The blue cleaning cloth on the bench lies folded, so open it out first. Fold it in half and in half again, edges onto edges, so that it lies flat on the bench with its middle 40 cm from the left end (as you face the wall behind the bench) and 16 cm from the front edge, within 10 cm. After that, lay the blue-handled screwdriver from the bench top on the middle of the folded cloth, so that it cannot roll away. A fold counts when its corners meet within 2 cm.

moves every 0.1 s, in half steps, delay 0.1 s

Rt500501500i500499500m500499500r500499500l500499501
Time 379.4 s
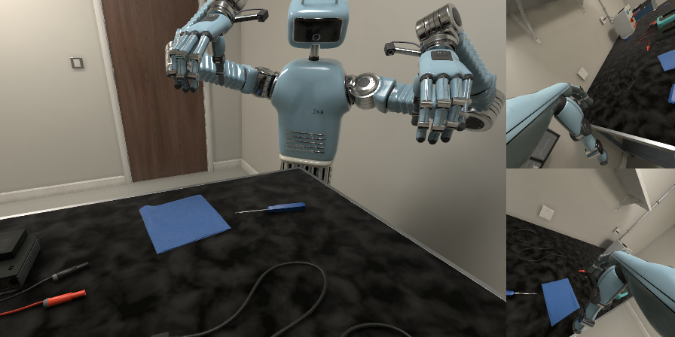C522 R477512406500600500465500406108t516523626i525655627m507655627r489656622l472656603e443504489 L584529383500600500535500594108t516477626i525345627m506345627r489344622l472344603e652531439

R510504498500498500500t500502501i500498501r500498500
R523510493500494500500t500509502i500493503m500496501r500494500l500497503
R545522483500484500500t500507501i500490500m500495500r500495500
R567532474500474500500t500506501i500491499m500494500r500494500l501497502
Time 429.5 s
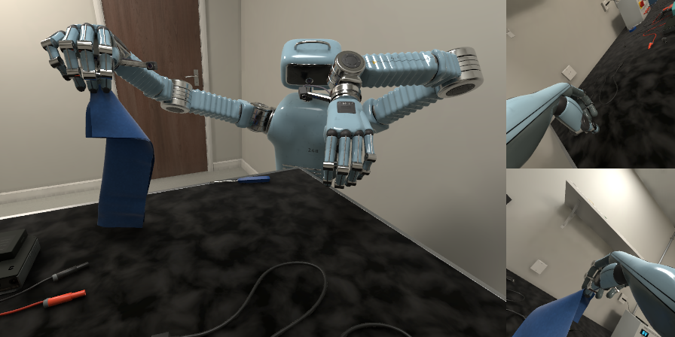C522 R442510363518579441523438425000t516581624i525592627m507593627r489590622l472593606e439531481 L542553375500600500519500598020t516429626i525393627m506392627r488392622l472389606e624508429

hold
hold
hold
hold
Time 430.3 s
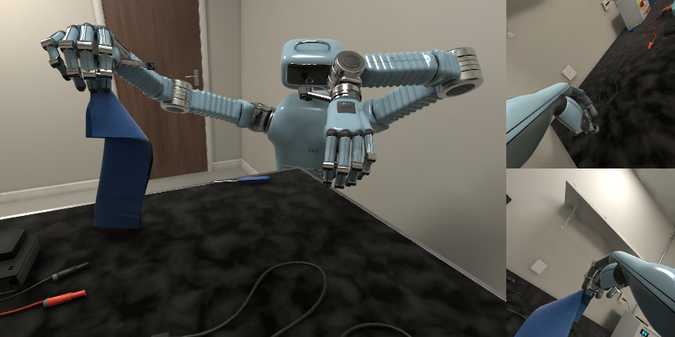C522 R442510363518579441523438425000t516581624i525592627m507593627r489590622l472593606e439531481 L542553375500600500519500598020t516429626i525393627m506392627r488392622l472389606e624508429

hold
hold
hold
hold
hold
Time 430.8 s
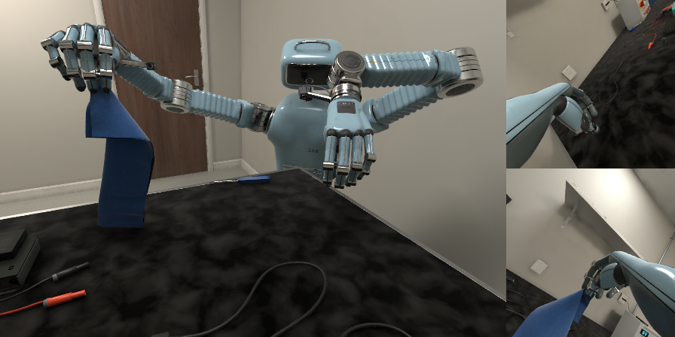C522 R442510363518579441523438425000t516581624i525592627m507593627r489590622l472593606e439531481 L542553375500600500519500598020t516429626i525393627m506392627r488392622l472389606e624508429

hold
hold
hold
hold
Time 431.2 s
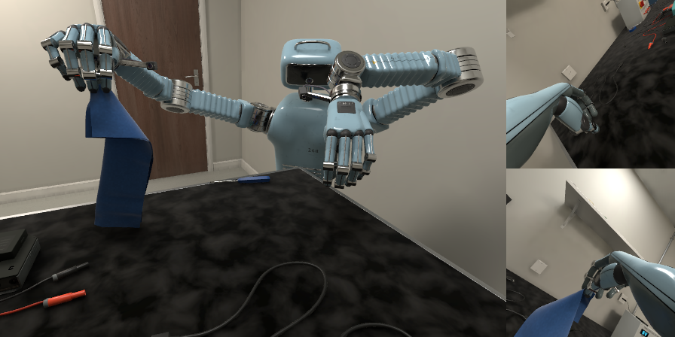C522 R442510363518579441523438425000t516581624i525592627m507593627r489590622l472593606e439531481 L542553375500600500519500598020t516429626i525393627m506392627r488392622l472389606e624508429

hold
hold
R502494501500504500500 L511498501
R504488502500508500500 L525494498500504500500
R505484503500514500500 L546488497500510500500
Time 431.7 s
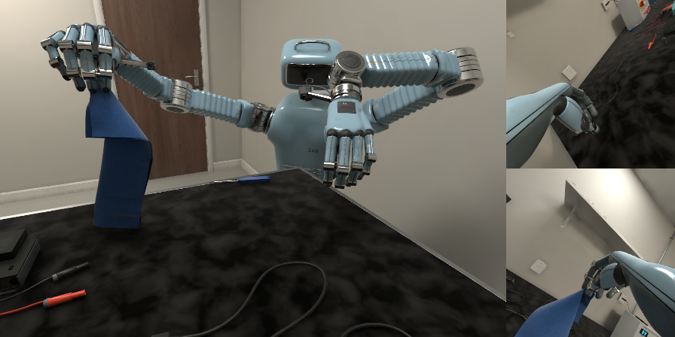C522 R442509363518579441522438424000t516581624i525592627m507593627r489590622l472593606e439531482 L542553375500600500519500598020t516429626i525393627m506392627r488392622l472389606e625508429

R507486503500522500500e496466533 L562484493500516500500
R510492502500528500500 L570482492500520500500
R509496504499532502500 L567482493500520500500
R509500504500532500500 L548488496500512500500
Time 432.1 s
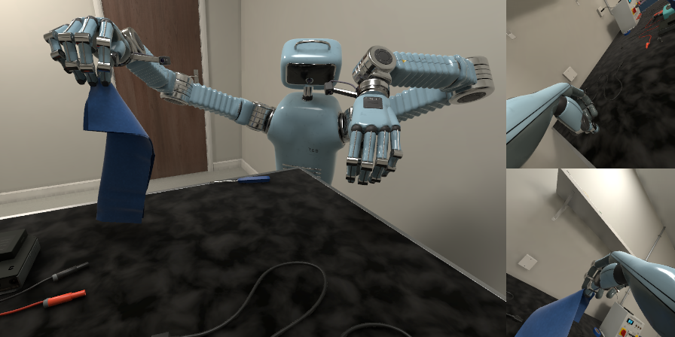C522 R443507364508579439510439422000t516581624i525592627m507593627r489590622l472593606e439524488 L554550374500600499529500596020t516429626i525393627m506392627r488392622l472389606e638514434

R509500504500530500500 L530492496500506500500
R507502503500532500500 L516494499
R508500502500534500500
R508498502500538500500e515484487
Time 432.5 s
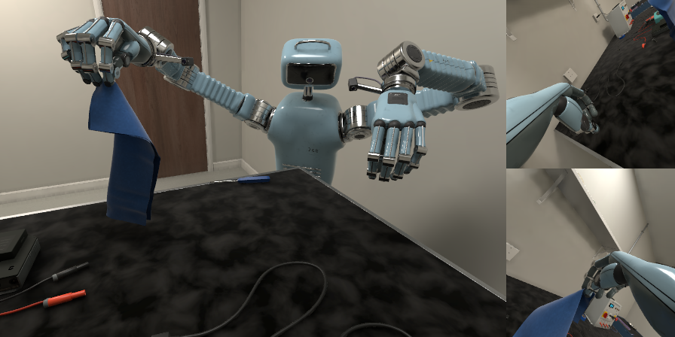C522 R444507364493579439492439421000t516581624i525592627m507593627r489590622l472593606e442513494 L562548373500600500536500593020t516429626i525393627m506392627r488392622l472389606e645518438

R508498502500538500500e521480479
R511496501500538500500
R511498501500538500500 L499500502
R511498501500538500500
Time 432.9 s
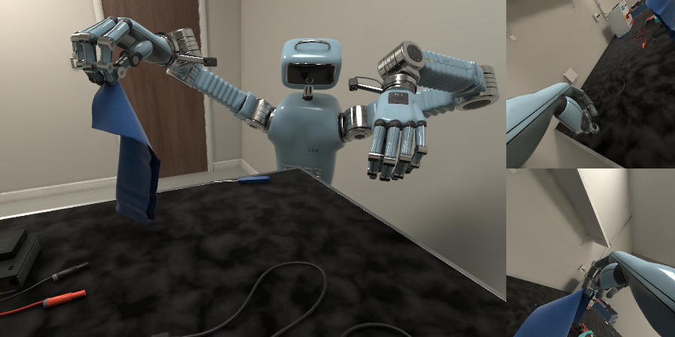C522 R446507365475579444468438428000t516581624i525592627m507593627r489590622l472593606e448509488 L562548373500600500536500593020t516429626i525393627m506392627r488392622l472389606e644518438

R511498501500538500500
R511500501500538500500
R509502500502538501500
R507502499502538501500
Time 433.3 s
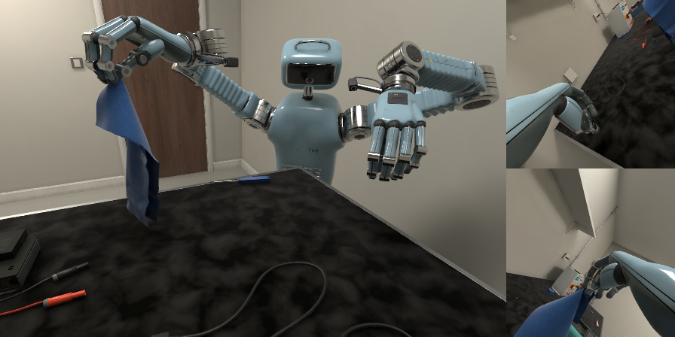C522 R447506365462578451451438439000t516581624i525592627m507593627r489590622l472593606e454506481 L562548373500600500535500593020t516429626i525393627m506392627r488392622l472389606e644518438

R509502500503538499500e561486449
R509502500503538499500e566490447
R510500498500538500500e567502445
R508502497500536500500e567508445
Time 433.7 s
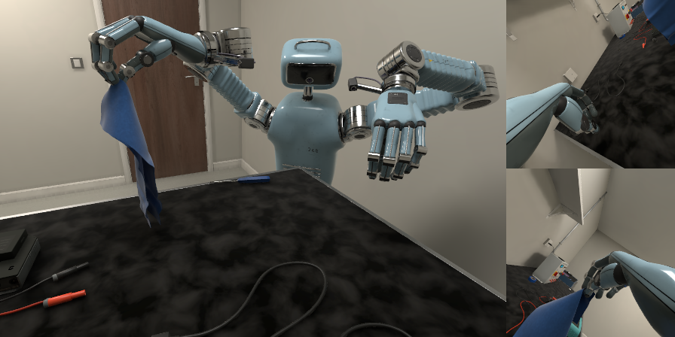C522 R448506365450579464436438454000t516581624i525592627m507593627r489590622l472593606e466504470 L562548373500600500535500594020t516429626i525393627m506392627r488392622l472389606e644518438

R505502498502534501500
R506498501502528501500
R506502501500524500500
R504502500500518500500
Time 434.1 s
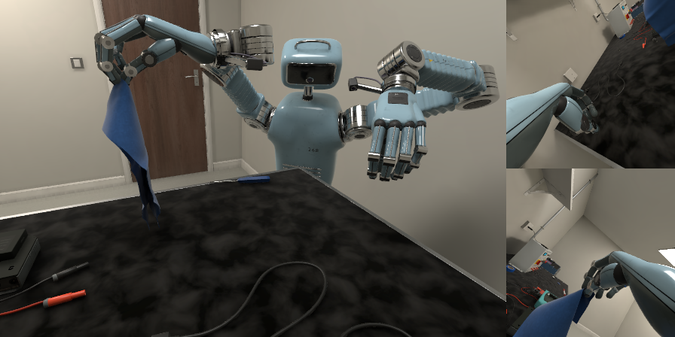C522 R450507366443579478427439471000t517581624i525592627m507593627r489590622l472593606e480506459 L562548373500600500535500594020t516429626i525393627m506392627r488392622l472389606e644518438

R503500499499512502500
R501498503499506502500
hold
hold
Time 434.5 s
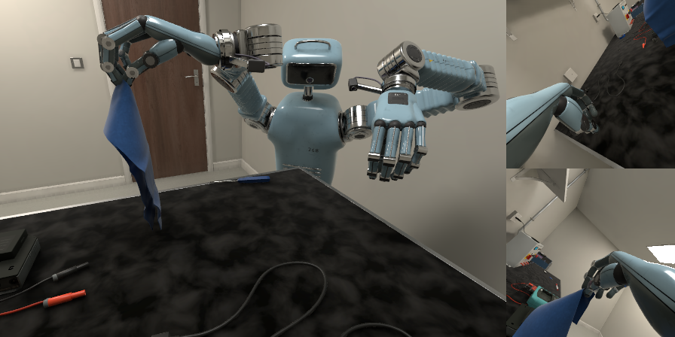C522 R450507366440579483424438479000t517581624i525592627m507593627r489590622l472593606e487509454 L562548373500600500535500593020t516429626i525393627m506392627r488392622l472389606e644518438

hold
hold
hold
hold
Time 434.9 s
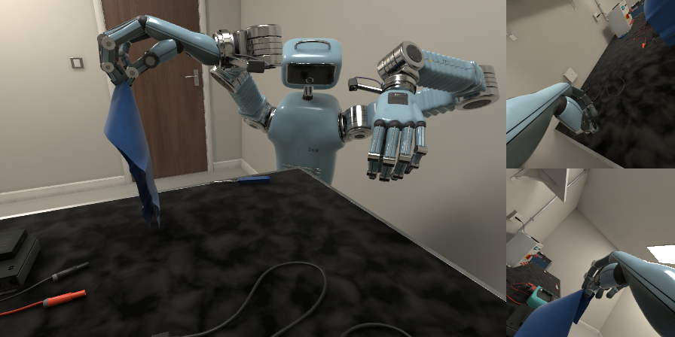C522 R450507366440579483424438479000t517581624i525592627m507593627r489590622l472593606e487509454 L562548373500600500536500593020t516429626i525393627m506392627r488392622l472389606e644518438

hold
hold
hold
hold
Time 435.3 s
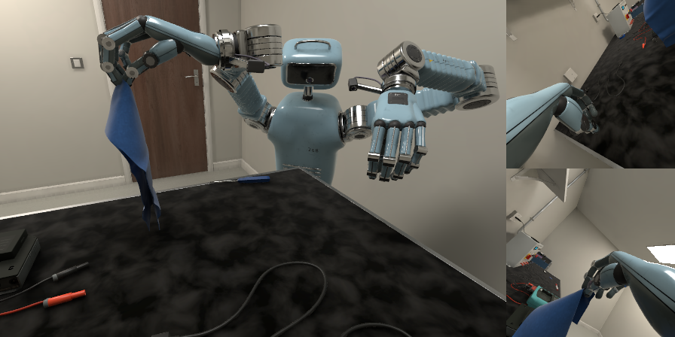C522 R450507366440579483424438479000t517581624i525592627m507593627r489590622l472593606e487509454 L562548373500600500536500593020t516429626i525393627m506392627r488392622l472389606e644518438

hold
hold
hold
hold
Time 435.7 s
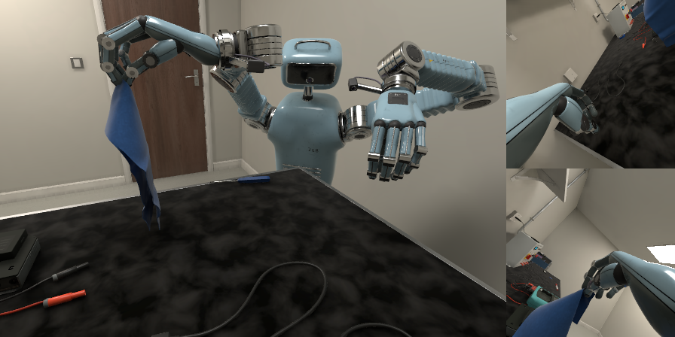C522 R450507366440579483424438479000t517581624i525592627m507593627r489590622l472593606e487509454 L562548373500600500536500593020t516429626i525393627m506392627r488392622l472389606e644518438

hold
hold
hold
R507510503
R516522509
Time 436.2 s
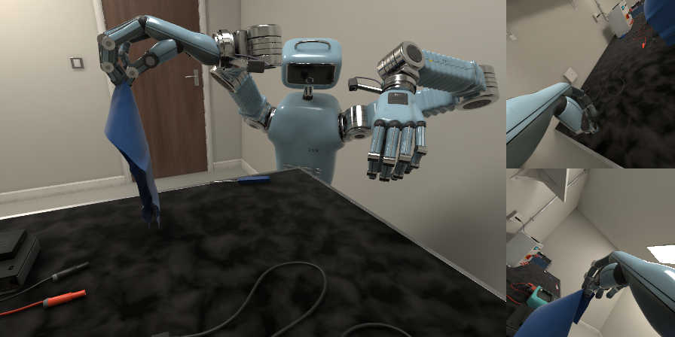C522 R450507366440579483424438479000t517581624i525592627m507593627r489590622l472593606e487509454 L562548373500600500536500593020t516429626i525393627m506392627r488392622l472389606e644518438

R526530516501500498500
R534532522503502495500
R541534525502500492500
R547536528502498492500e494488513
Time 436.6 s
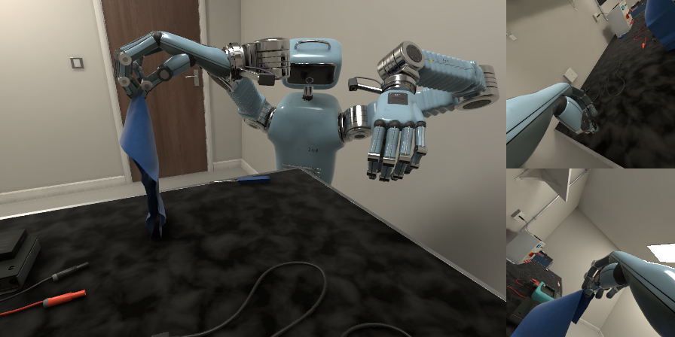C522 R456513369442579484423439479000t517581624i525592627m507593627r489590622l472593606e485508456 L562548373500600500536500593020t516429626i525393627m506392627r488392622l472389606e644518438

R548542531504486491500
R549546531507474490500
R548550535505468489500
R548552535505466489500
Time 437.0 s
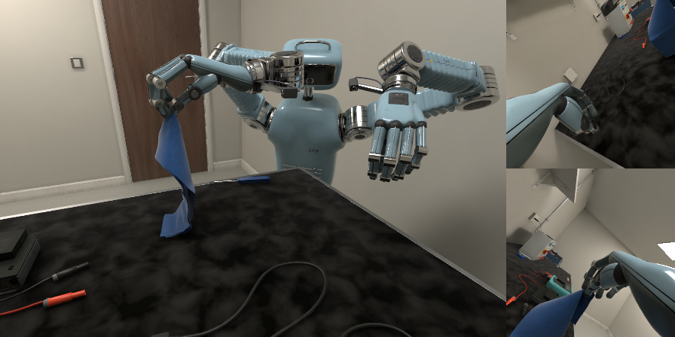C522 R468524376450584478424445466000t516581624i525592627m507593627r489590622l472593606e475505462 L562548373500600500536500593020t516429626i525393627m506392627r488392622l472389606e644518438

R547552532507466490500
R542550528506466492500e457500531
R530542520505466494500
R522534514504466495500
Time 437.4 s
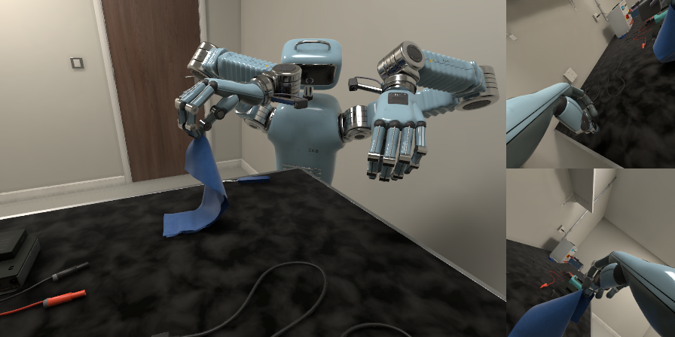C522 R477534381460587470431450448000t516582624i525592627m507593627r489590622l472593606e467505468 L562548373500600500536500593020t516429626i525393627m506392627r488392622l472389606e644518438

R515530511504466495500
R511528509504464495500
R510528511504464495500
R510526511503466497500e456514544
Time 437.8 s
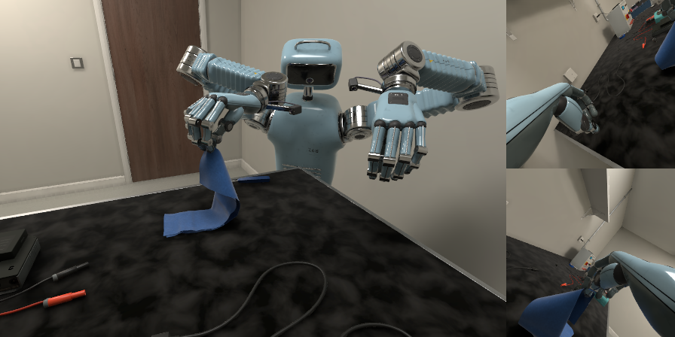C522 R481541383471589464446454430000t516582624i525592627m507593627r489590622l472593606e457508475 L562548373500600500536500593020t516429626i525393627m506392627r488392622l472389606e644518438

R511528509505466498500
R512528508503464497500
R509528509503464497500
R505526509503466497500
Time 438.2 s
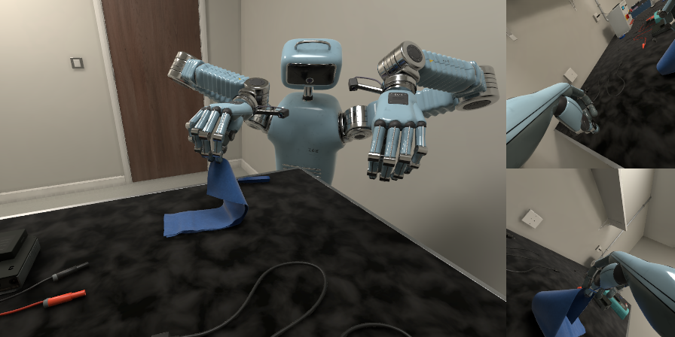C522 R484547385482590460465456417000t516582624i525592627m507593627r489590622l472593606e447512484 L562548373500600500536500593020t516429626i525393627m506392627r488392622l472389606e644518438

R499522506503466497500
R490520502503464497500
R478518499503464497500
R469514497504464500500
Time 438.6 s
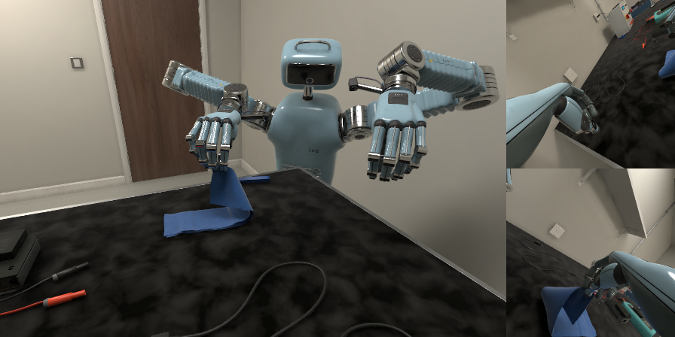C522 R485553386494591460488459409000t516582624i525592627m507594627r489590622l472593606e439519494 L562548373500600500536500593020t516429626i525393627m506392627r488392622l472389606e644518438

R463512494504464500500e485512542
R463512494503466499500e493500534
R468508494501470498500
R474504495501474498500
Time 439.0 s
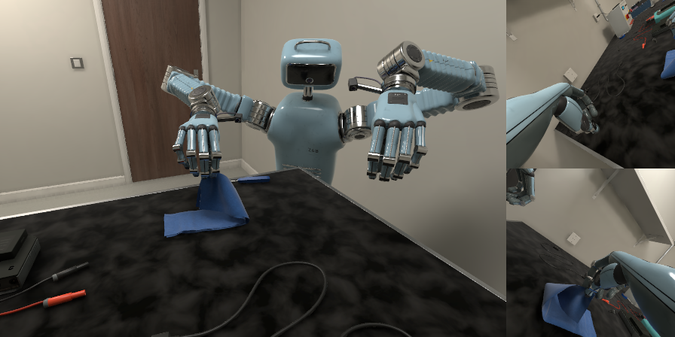C522 R478556385505593463513463408000t516582624i525592627m507594627r489590622l472593606e436521504 L562548373500600500536500593020t516429626i525393627m506392627r488392622l472389606e644518438

R482498496
R490496498497496501500
hold
hold
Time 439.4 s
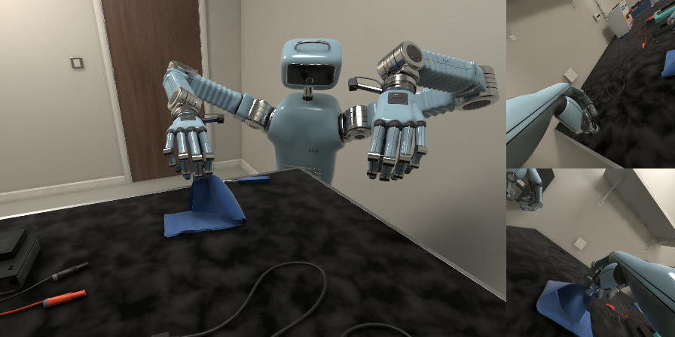C522 R475557385510593463524462411000t516582624i525592627m507594628r489590622l472593606e437518505 L562548373500600500536500593020t516429626i525393627m506392627r488392622l472389606e644518438

hold
hold
hold
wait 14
R497498492498498499500
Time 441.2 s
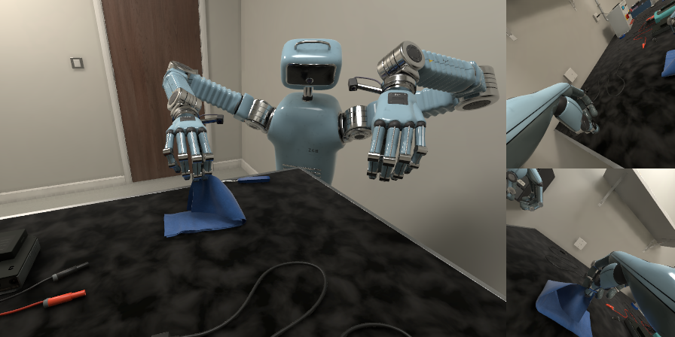C522 R475557384510593463524462411000t516582624i525592627m507594628r489590622l472593606e437519505 L562548373500600500536500593020t516429626i525393627m506392627r488392622l472389606e644518438

R494496480496498498500
R491496467495496497500e501508474
R485494460492496498500
R481496460492498498500
